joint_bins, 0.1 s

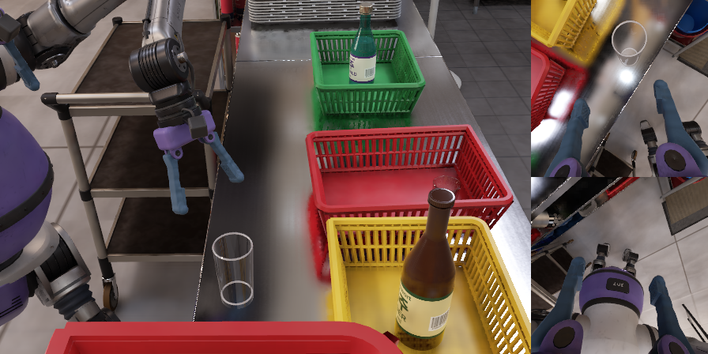R joints 118 1 -73 79 -64 110 -93, 373 49 322, 0 0 -100, 0 -100 0, 100. L joints -47 141 44 100 100 -55 53, 580 259 143, 42 0 -91, 0 -100 0, 100. Torso joints 205. Camera 1202 -174 699, -61 54 -58, 69 73 -4

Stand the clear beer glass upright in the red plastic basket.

128 128 128 128 128 128 128 255 122 129 132 121 130 133 113 255 128
